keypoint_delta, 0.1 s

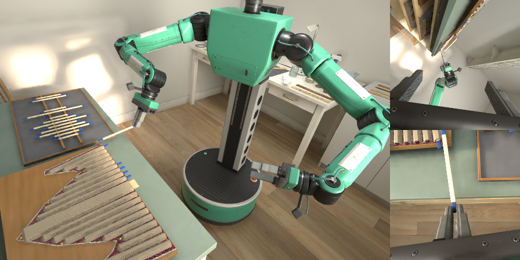R -204 551 803, -34 87 -36, -73 0 69, 7. L 231 501 513, -93 8 36, -27 -82 -50, 110. Base. Camera 628, 5 57 82, 100 -8 0

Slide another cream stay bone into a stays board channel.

R529502483497500505506500495 L500500500 B500500500
